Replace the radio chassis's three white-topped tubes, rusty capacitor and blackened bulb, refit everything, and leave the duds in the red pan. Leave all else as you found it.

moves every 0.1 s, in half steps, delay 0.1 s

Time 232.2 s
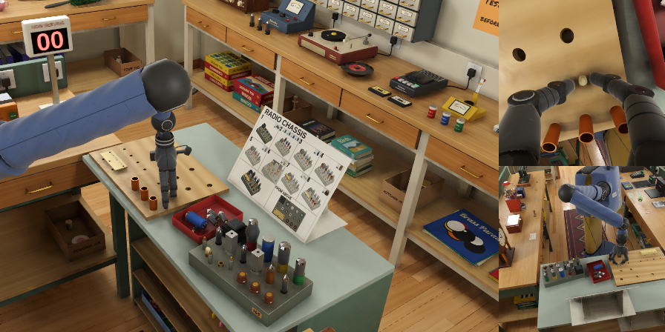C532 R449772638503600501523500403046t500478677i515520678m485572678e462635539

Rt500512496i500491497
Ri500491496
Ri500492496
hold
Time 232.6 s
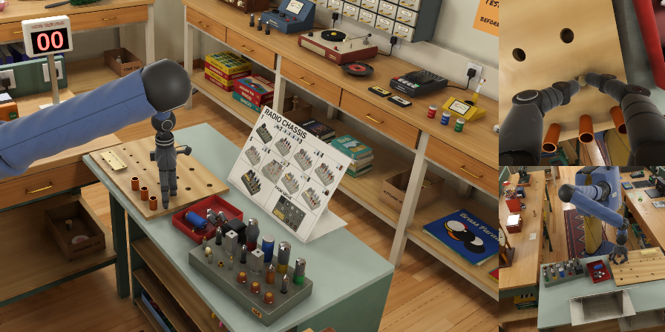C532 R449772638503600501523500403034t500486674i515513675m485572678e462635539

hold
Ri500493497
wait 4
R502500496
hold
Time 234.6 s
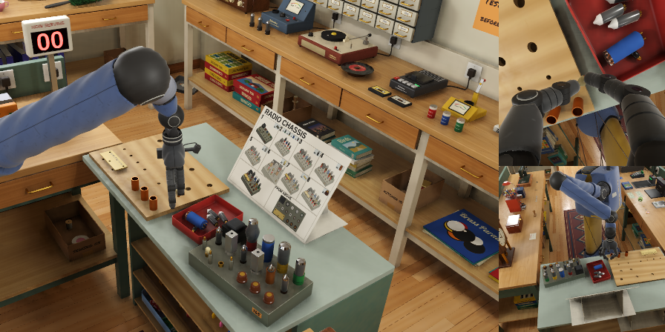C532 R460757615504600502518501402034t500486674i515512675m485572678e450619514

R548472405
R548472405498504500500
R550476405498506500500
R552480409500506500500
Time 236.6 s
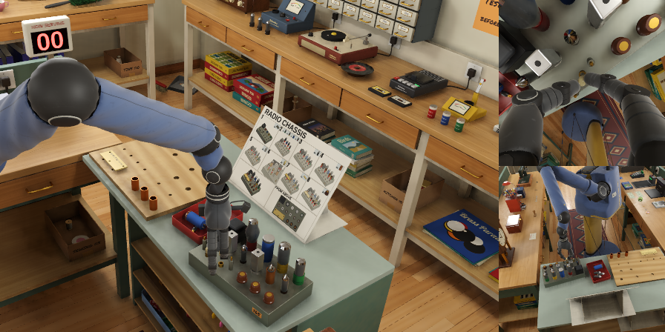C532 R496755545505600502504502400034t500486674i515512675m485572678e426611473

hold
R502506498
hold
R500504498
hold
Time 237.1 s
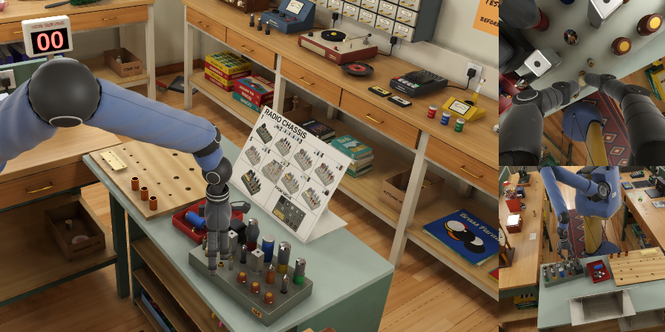C532 R496755545505600502504502400034t500486674i515512675m485572678e427611473

R502504498502500502500
R502504496504500504500
R502506496507500508500
R504506496509500511500
R504508494511502511500
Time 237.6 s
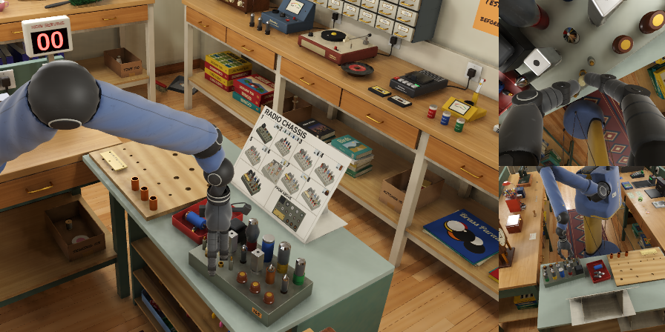C532 R496755545501600506504506400034t500486674i515512675m485572678e427613470

R504508494511502511500
R504510494509500511500
R504516496507500508500
R502518498506500504500
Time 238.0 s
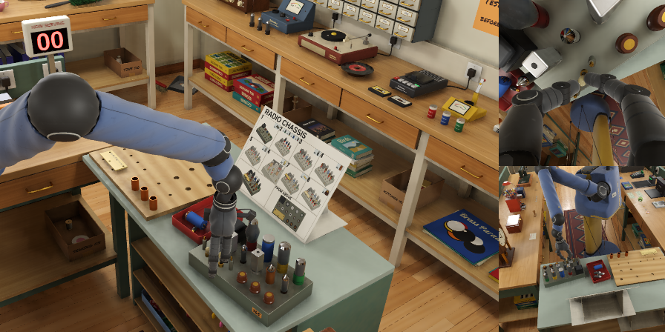C532 R496757544493599513502513401034t500486674i515512675m485572678e428617467

hold
R502504496
hold
hold
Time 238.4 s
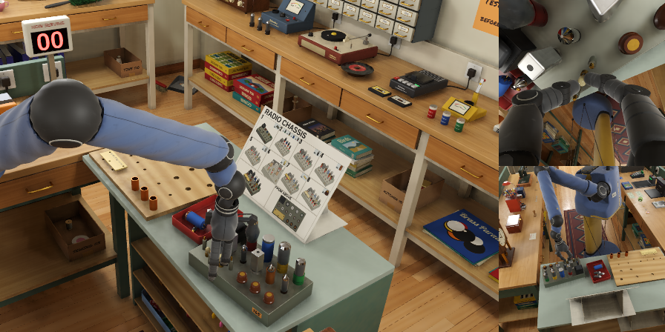C532 R496758544492599515502515401034t500486674i515512675m485572678e428618466

R502506496
R502508496500502502500
R504508498
R504508498e508506504
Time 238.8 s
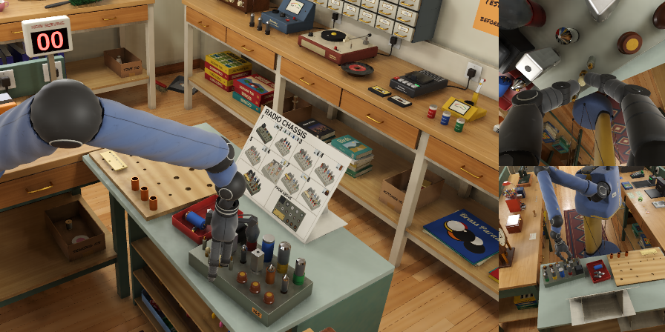C532 R496759544491599515501515401034t500486674i515512675m485572678e429619467

R502508498
R500508498
R500508498
R502508498
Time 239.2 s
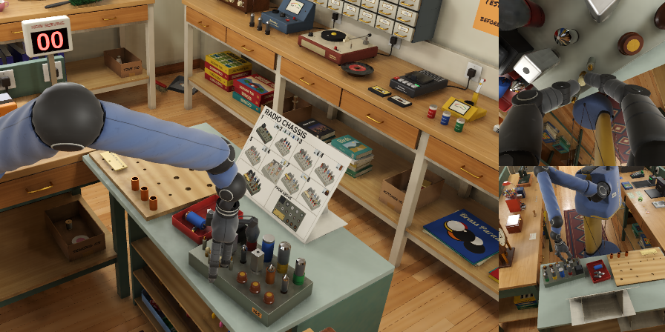C532 R496760544491599515501515401034t500485674i515512675m485572678e429620466

hold
R500508496
hold
hold
R500508498504532494500
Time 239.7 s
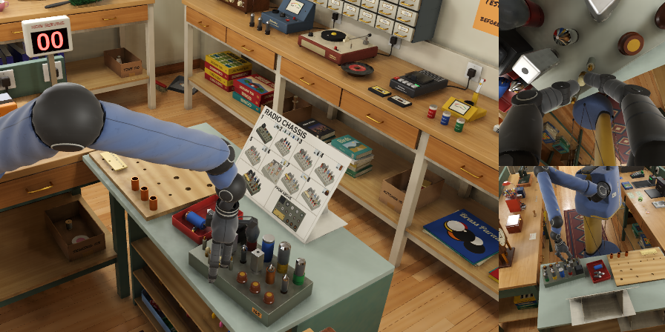C532 R496760544492599515501515401034t500485674i515512675m485572678e429620466

R498510500509564489500
R496508500509582487500
R498510504507588488500e485534451
R500508506504590492500e499526478
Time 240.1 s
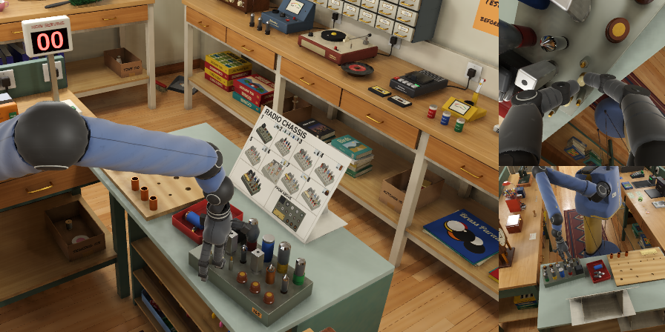C532 R496760545508598520457522412034t500485674i515511674m485572678e423627452

R502508506502588498500e516514507
R504508508500586500500e527506524
R506508506500586502500e536502536
R506508504500580502500e539500542
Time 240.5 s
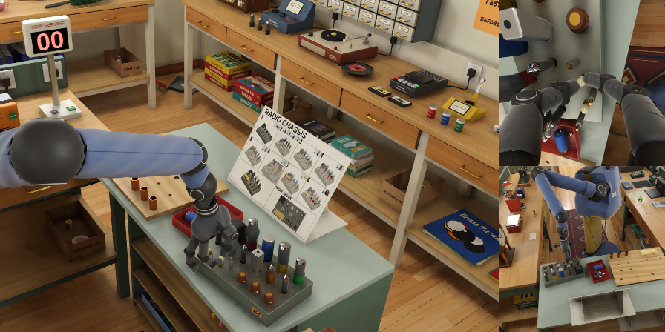C532 R496760546521597511413524457034t500485674i515511674m485572678e426630453

R504508502500550500500
R504508500500518500500
hold
hold
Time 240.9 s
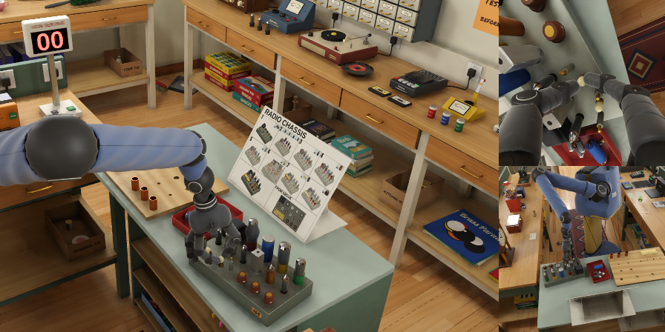C532 R497760546523597505404523485034t500485674i515512674m485572678e429630456

Rt500494500i500504499
Rt500495499
R502506498500500500500i500504499
Rt500498500i500504499
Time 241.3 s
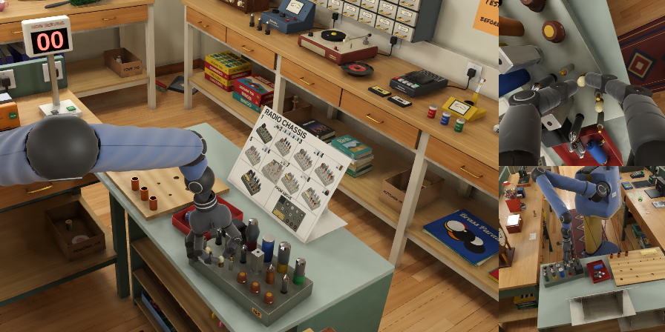C532 R497761546523597505404523485040t500481674i515515673m485572678e429630456

R500502498t500500501i500504500
Ri500506502
Rt500499502i500501502
Ri500498501
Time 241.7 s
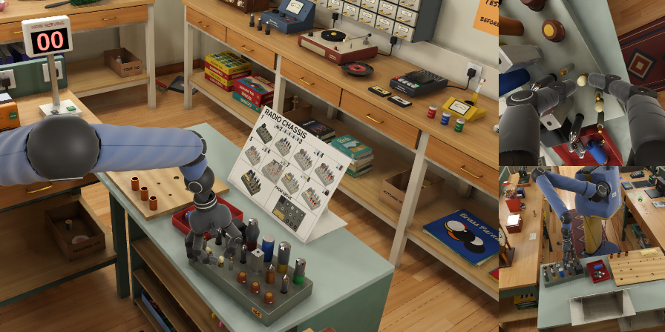C532 R497761547523597505404523485043t500480674i515520674m485572678e429630456

Rt500498502i500498501
Ri500499501
Ri500500502
Ri500501502
R502504498500494500500
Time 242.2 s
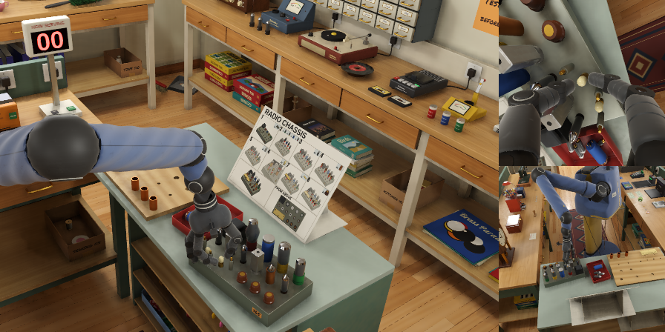C532 R497761547523597505404523485045t500478677i515519677m485572678e429630456

R500508496502466502500i500502501
R500512492504434504500
R503510490506418502500i500501501
R503506490504414502500e487500487
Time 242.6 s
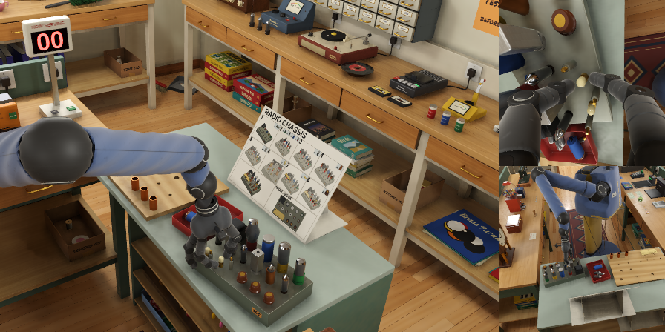C532 R496762546517597515418522448046t500478677i515520678m485572678e425630452

R500504492502412502500
R500504496502410500500
R502504496500408500500t500498501
R506504492500408500500t500499500
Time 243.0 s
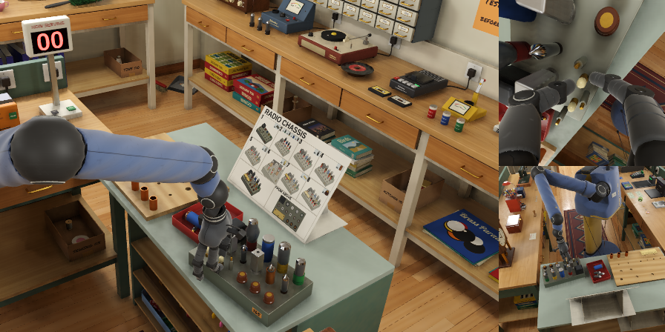C532 R496762545504597522469522408046t500478677i515521678m485572678e425627454

R507504490502408502500e525470554
R504504492502430502500
R502504494502466500500
hold
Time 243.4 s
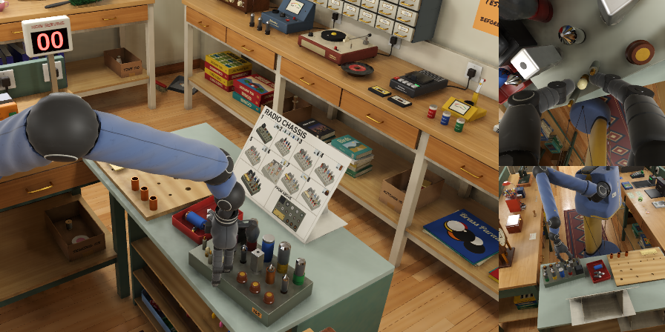C532 R496763544492597522517523404046t500478677i515521678m485572678e428622462

R502502496500500500500
hold
Rt500511497i500491497
Rt500512496
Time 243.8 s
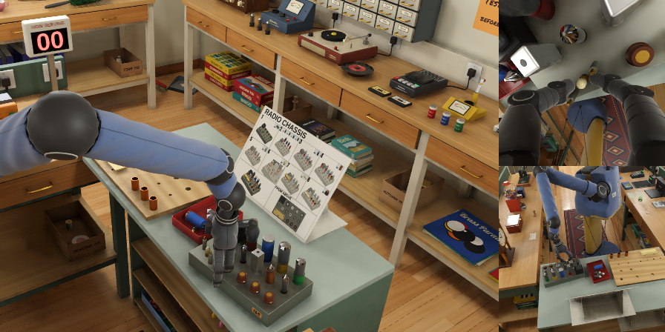C532 R496762544492597522517523404043t500480676i515519678m485572678e428622462

Rt500511496i500491497
Rt500511496i500491497
Rt500511496
hold
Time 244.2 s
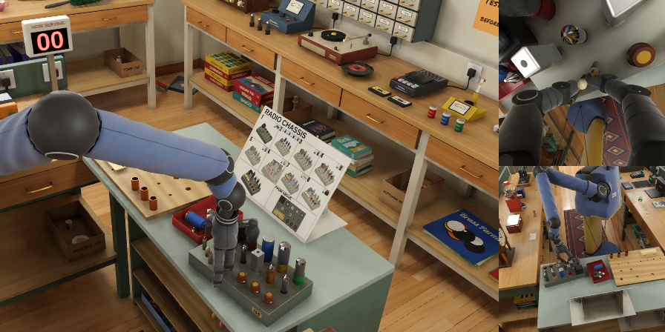C532 R496762544492597522517523404035t500486675i515514676m485572678e428622462

hold
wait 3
R500504498500540500500
R498504500500578500500
R498504498500592500500
